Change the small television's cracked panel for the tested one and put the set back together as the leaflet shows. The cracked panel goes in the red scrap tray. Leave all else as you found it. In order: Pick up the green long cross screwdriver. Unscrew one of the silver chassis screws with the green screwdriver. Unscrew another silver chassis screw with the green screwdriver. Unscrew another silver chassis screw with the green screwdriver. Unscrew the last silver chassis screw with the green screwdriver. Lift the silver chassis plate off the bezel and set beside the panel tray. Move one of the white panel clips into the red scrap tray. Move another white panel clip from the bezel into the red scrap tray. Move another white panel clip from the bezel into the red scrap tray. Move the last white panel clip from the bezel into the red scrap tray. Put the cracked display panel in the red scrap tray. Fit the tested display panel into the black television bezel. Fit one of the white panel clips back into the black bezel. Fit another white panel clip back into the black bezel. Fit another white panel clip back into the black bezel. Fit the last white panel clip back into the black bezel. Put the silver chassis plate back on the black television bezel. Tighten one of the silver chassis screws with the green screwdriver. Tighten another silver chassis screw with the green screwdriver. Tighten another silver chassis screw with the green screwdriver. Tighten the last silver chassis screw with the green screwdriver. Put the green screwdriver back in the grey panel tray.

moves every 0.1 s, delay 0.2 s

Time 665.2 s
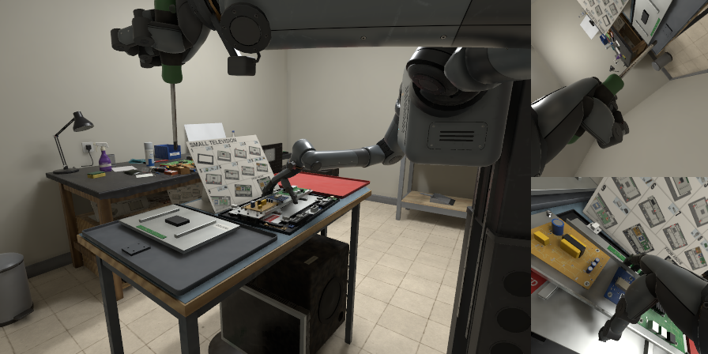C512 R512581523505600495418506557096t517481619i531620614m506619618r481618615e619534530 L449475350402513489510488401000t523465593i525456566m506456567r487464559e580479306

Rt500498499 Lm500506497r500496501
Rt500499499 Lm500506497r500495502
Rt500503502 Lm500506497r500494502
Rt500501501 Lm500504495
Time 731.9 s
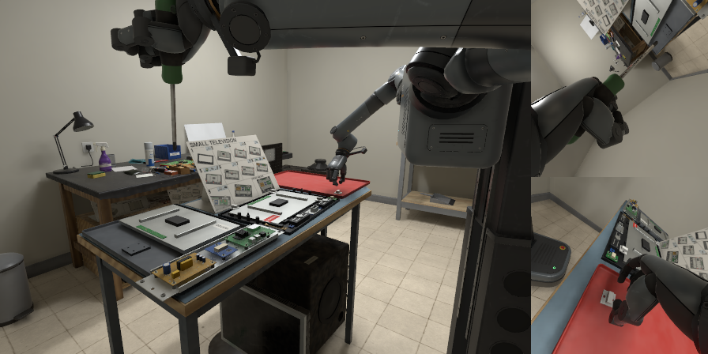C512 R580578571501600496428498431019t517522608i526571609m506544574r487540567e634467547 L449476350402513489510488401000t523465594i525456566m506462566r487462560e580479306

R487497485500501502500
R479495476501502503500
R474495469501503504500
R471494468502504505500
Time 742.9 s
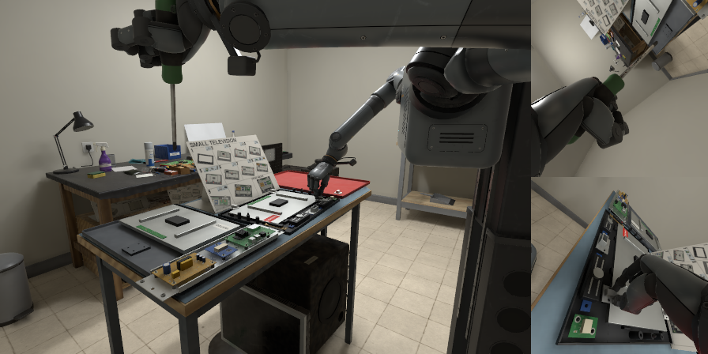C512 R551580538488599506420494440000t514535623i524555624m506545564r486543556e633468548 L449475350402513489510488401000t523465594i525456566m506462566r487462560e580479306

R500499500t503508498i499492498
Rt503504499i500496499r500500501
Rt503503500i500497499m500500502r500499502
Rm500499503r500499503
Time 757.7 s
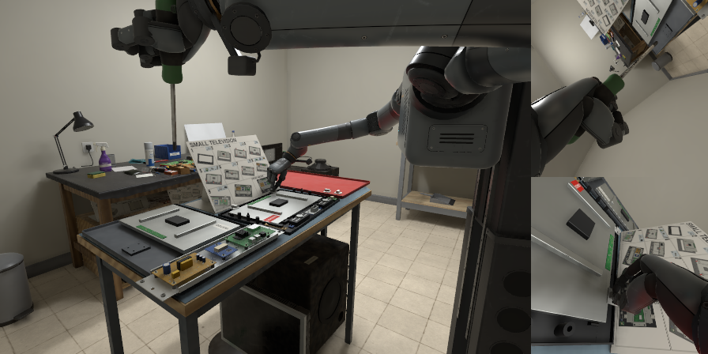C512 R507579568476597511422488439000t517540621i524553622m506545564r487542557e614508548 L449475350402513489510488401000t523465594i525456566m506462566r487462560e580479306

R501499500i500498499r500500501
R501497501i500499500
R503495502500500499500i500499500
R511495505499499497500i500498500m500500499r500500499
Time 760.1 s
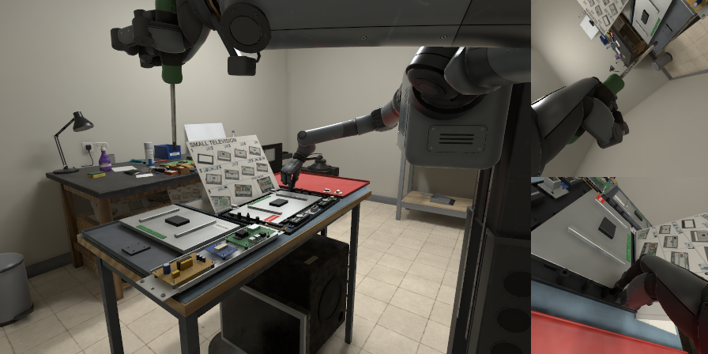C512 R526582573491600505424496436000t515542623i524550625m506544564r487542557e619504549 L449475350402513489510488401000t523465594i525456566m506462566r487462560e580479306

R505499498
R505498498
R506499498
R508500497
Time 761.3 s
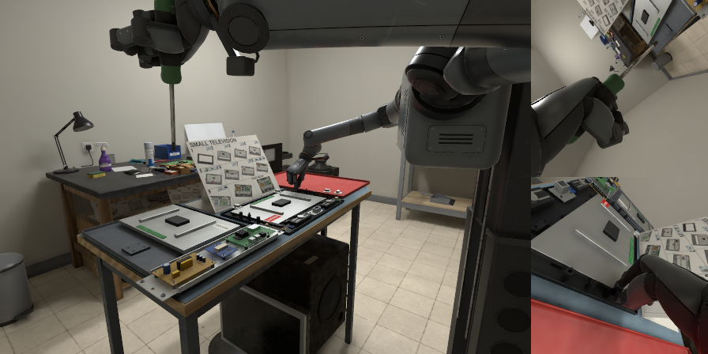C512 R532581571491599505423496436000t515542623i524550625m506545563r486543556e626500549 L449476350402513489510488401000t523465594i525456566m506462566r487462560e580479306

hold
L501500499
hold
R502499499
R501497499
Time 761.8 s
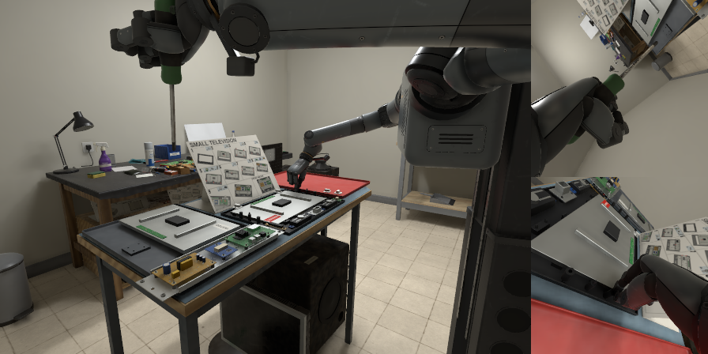C512 R533582571491599505423496436000t515542623i524550625m506545563r486543556e626500549 L449476350402513489510488401000t523464594i525456566m506462566r487462560e580479306

R500495500 L501499500
R499492500
R499487500
R499486501
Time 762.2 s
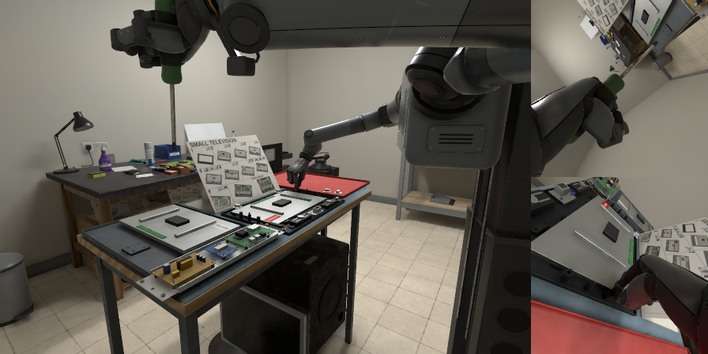C512 R533580571491599505423496436000t515542623i524550625m506545563r486543556e626500549 L449476350402513489510488401000t523464594i525456566m506462566r487462560e580479306

R499491501
hold
hold
hold
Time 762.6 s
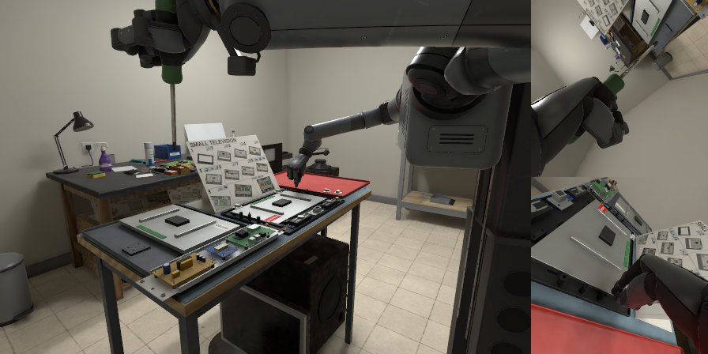C512 R532576571491600505423496436000t515542623i524550625m506545563r486543556e627497550 L449475350402513489510488401000t523464594i525456566m506462566r487462560e580479306

R498498500500505500500
R496496499499511500500t503502499i500497498m500499503r500499502
R495496499499515500500t502490500i501512501m500498507r500499505e505487501
R495498499499516500500t502482501i502520502m500499507r500497507
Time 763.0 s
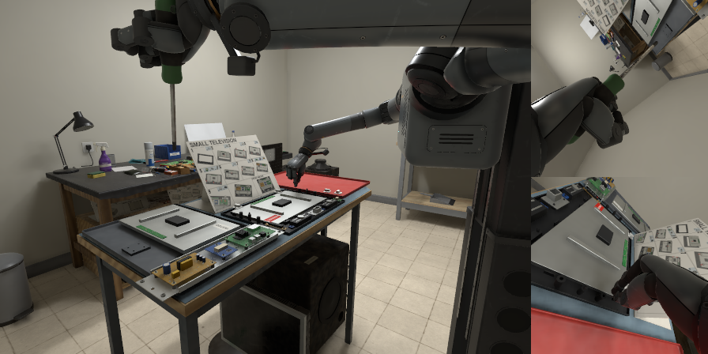C512 R531575571492600505420496440000t515542623i524550625m506545563r486543557e627497550 L449475350402513489510488401000t523464594i525456566m506462566r487462560e580479306

R494499499499517500500t501483501i502518501m500499508r500498507
R494500498499517500500m500500506r500500506
R493499499499517501500r500500504
R494499499499517501500m500501502
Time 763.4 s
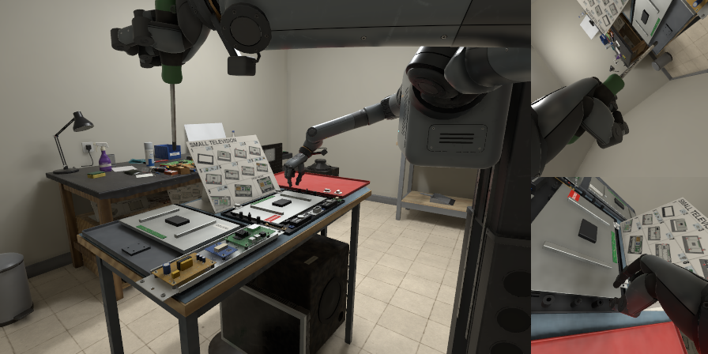C512 R529574570493600505408496462013t517526624i525567626m506543572r487540564e629492550 L449475350402513489510488401000t523464594i525456566m506462566r487462560e580479306

R494499499499517500500
R494499499499517500500
R493500498499517501500
R493500498499517501500
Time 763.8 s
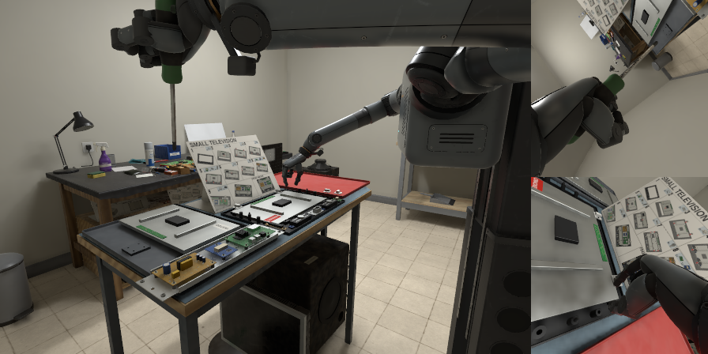C512 R526574570495600505401495487017t517523624i526569625m506544575r487540567e629488550 L449475350402513489510488401000t523464594i525456566m506462566r487462560e580479306

R494500498498517500500
R494500499498517500500
R494500499499518501500
R493499499499518501500
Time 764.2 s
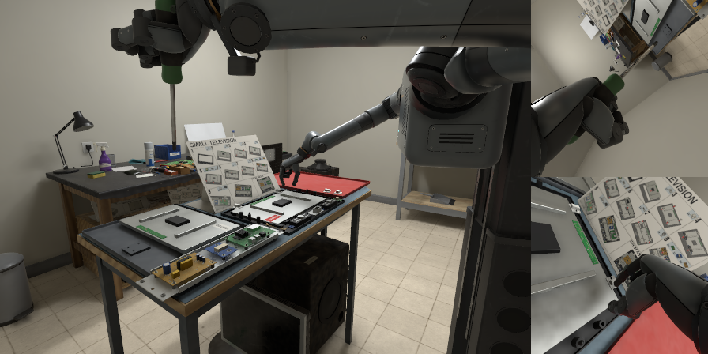C512 R523574569496600504401495512017t517523624i526569625m506544575r487540567e630491550 L449475350402513489510488401000t523464594i525456566m506462566r487462560e580479306

R494499499499517500500
R495500500499517500500
R494500500499517500500
R493500499499517500500
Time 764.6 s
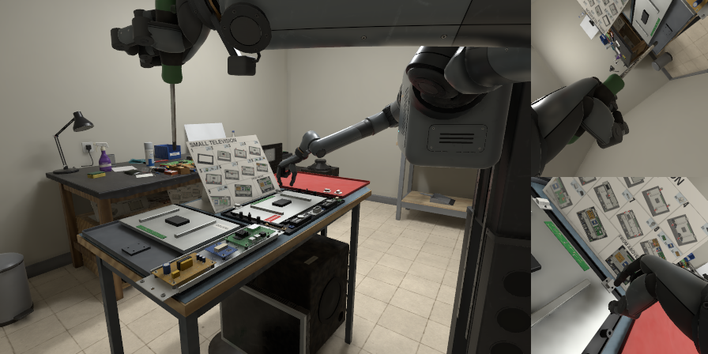C512 R521574569496600503408495538017t517523624i526569625m506544575r487540567e631499548 L449475350402513489510488401000t523464594i525456566m506462566r487462560e580479306

R492499499500517501500
R493499499500517500500e490514497
R494499499499517500500
R494500500499516500500
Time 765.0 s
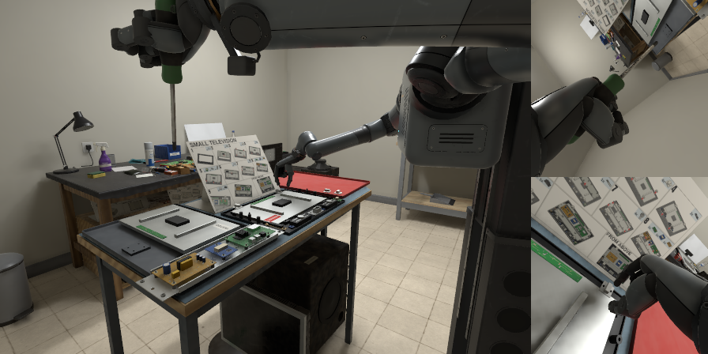C512 R518574568496600503421495561017t517523624i526569625m506544575r487540567e628508546 L449475350402513489510488401000t523464594i525456566m506462566r487462560e580479306

R494502501499512500500
R493504503499507500500
R493507504500503500500
R493508505
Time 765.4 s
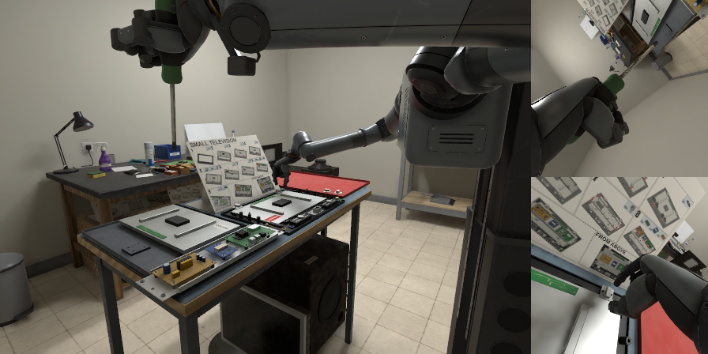C512 R515574568496600501435497576017t517523624i526569625m506544575r487540567e623513545 L449476350402513489510488401000t523464594i525456566m506462566r487462560e580479306

R496507504
R498504502
hold
R500502499
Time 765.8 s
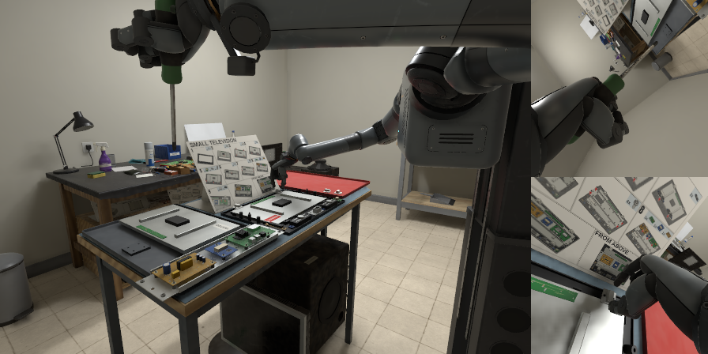C512 R513577570497600502436497577017t517523624i526569625m506544575r487540567e620516544 L449476350402513489510488401000t523464594i525456566m506462566r487462560e580479306

hold
hold
hold
R501502500
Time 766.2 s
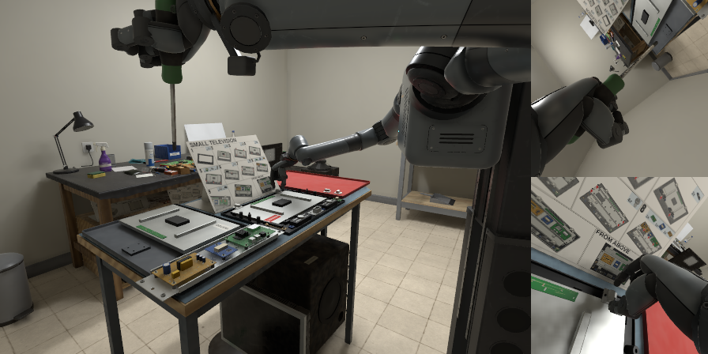C512 R512578570497600502436496577017t517523624i526569625m506544575r487540567e619517544 L449475350402513489510488401000t523464594i525456566m506462566r487462560e580479306

R501504499
R500505499
R499505500
R500505500
R501505501
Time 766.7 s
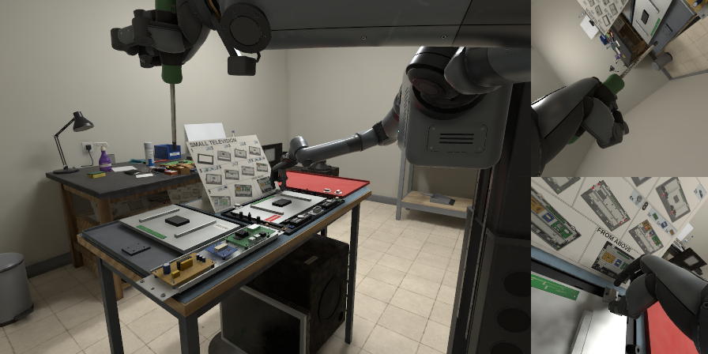C512 R513579570497600502436497577017t517523624i526569625m506544575r487540567e619517543 L449475350402513489510488401000t523464594i525456566m506462566r487462560e580479306

R501504501
R500502500
hold
hold
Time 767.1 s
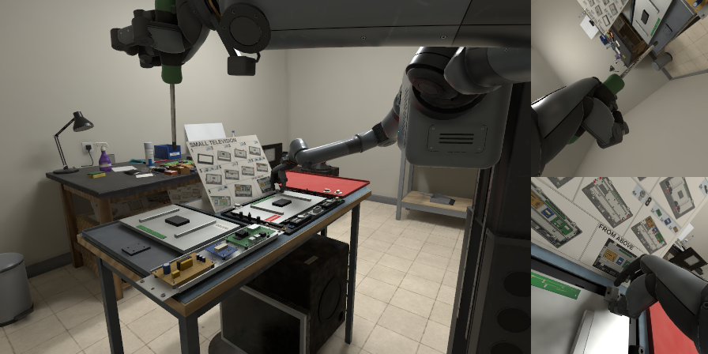C512 R513581570497600502436496577017t517523624i526569625m506544575r487540567e619518543 L449475350402513489510488401000t523464594i525456566m506462566r487462560e580479306

R501503500t500504500i499495500
Rt500506500i499493500
R501503499i499493500
Rt500506499i499492499
Rt501506500i500497499
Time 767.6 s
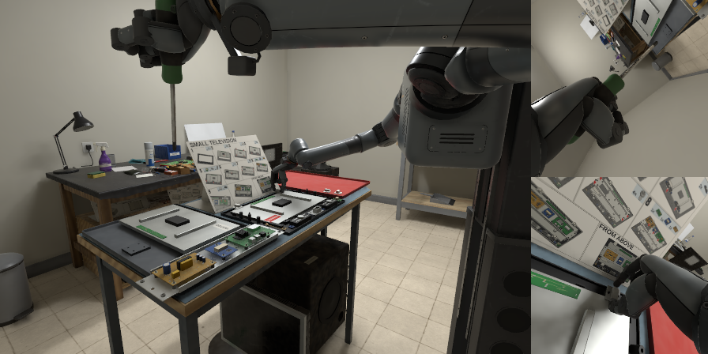C512 R513581570497600502436497577014t517524624i525566626m506544575r487540567e619518543 L449475350402513489510488401000t523465594i525456566m506462566r487462560e580479306

hold
Rt501505499i499491498r500500499
Rt502513496i499482494m500500497r500500497
Rt502521492i498474489
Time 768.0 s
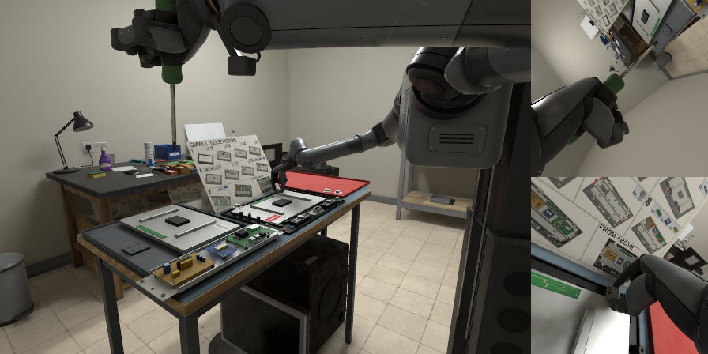C512 R513581570496600502436496577010t516528624i525564626m506544575r487540567e619518543 L449475350402513489510488401000t523465594i525456566m506462566r487462560e580479306

Rt503523492i498473489m500500497r500500497
R501503500t503524492i498474489m500500497r500500497
R501502500m500500497r500500497
R501500500m500500497r500500497
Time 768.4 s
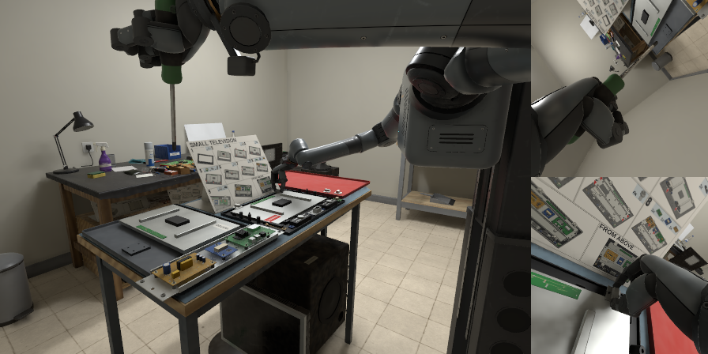C512 R512581570496600502436496577008t516529623i525562625m506544572r487540564e619518543 L449476350402513489510488401000t523465594i525456566m506462566r487462560e580479306

R501499500
R501498500m500500497r500500497
hold
hold
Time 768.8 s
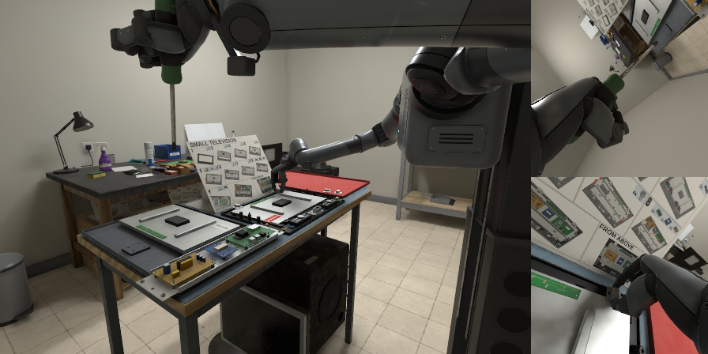C512 R512581570497600502436497577007t514529623i525562625m506544569r487540561e619518543 L449476350402513489510488401000t523465594i525456566m506462566r487462560e580479306

Rt506523492m500500497r500501498
hold
Rt506521493i498477490
R501498499t505517495i498480492m500501498r500502499
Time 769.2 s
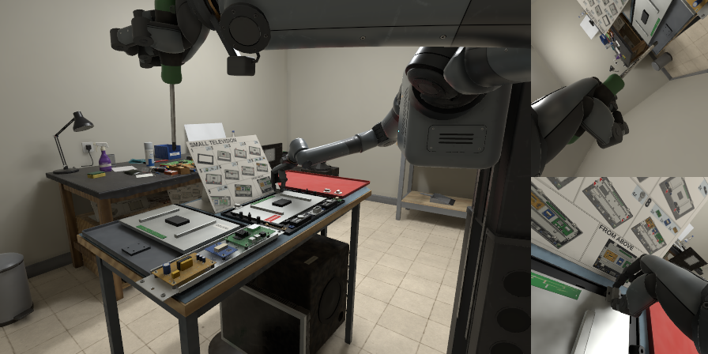C512 R512581570497600502436496577007t514529623i525562625m506544566r487540558e619518543 L449476350402513489510488401000t523465594i525456566m506462566r487462560e580479306

R501496499t505515496i499482494
R501495499t504513497i499484495
R500495500t504512497i499485495
R500494500t503511497i499486495
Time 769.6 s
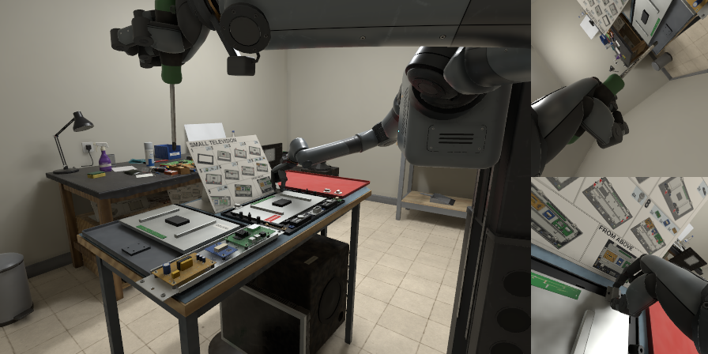C512 R512580570497600502436496577008t516529623i525562626m506545563r486542556e619518543 L449476350402513489510488401000t523465594i525456566m506462566r487462560e580479306

R501492499t503511498i499487496
R503491498t502510498i499488496
R505490497i499489497
R508491498
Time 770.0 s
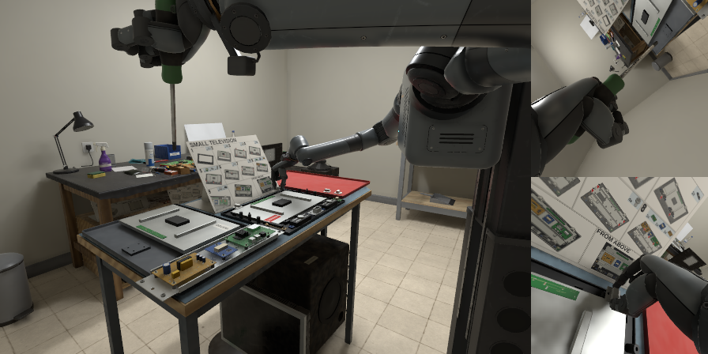C512 R513577569497600502436496577010t516527624i525561626m506545563r486543556e620517544 L449475350402513489510488401000t523465594i525456566m506462566r487462560e580479306

R512493500i499490497
R519494505t503510498e517485504
R527497511
R533499515499501501500
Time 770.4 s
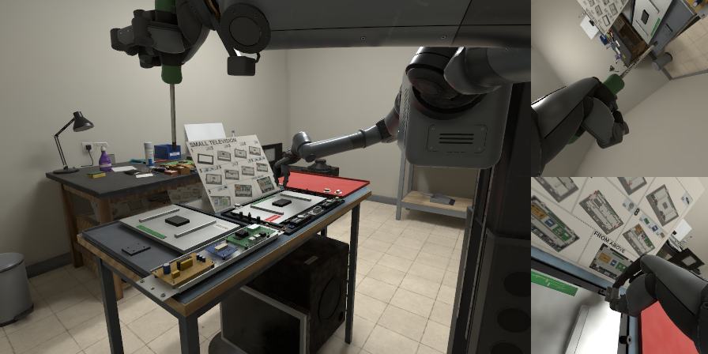C512 R516574569496600502436496577010t516527624i525561626m506545563r486543556e624514544 L449476350402513489510488401000t523465594i525456566m506462566r487462560e580479306

R535499517
R534499517
R534500516500500501500
R533499515
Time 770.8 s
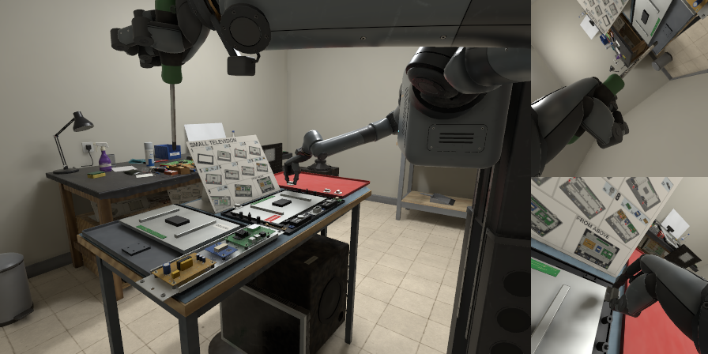C512 R530573575495600501437496577010t516527624i525561626m506545563r486543556e635505545 L449475350402513489510488401000t523465594i525456566m506462566r487462560e580479306

R533499514
R528503512500501500500e515481497
R522507510
R517510507
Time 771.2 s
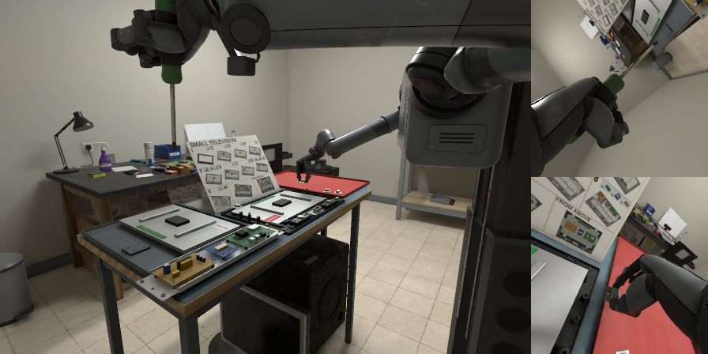C512 R544572581494600501437495577010t517527624i525561626m506545563r486543556e646495544 L449475350402513489510488401000t523465594i525456566m506462566r487462560e580479306

R514511505
R513511504
R512511505
R510510504
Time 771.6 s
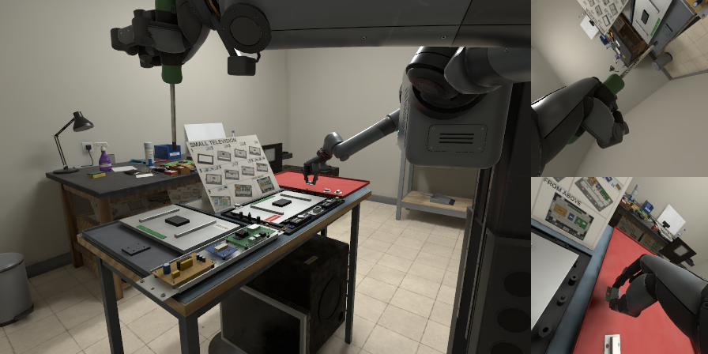C512 R552576584494600501437495578010t517527624i525561626m506545563r486543556e650493543 L449475350402513489510488401000t523465594i525456566m506462566r487462560e580479306

R507509502
R503507500
R501506499
R500504500
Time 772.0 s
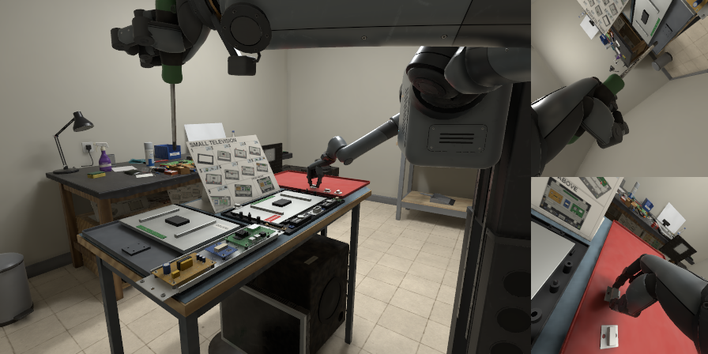C512 R557580586494600501437495578010t517527624i525561626m506545563r486543556e652495541 L449475350402513489510488401000t523465594i525456566m506462566r487462560e580479306

R500503500
hold
hold
hold
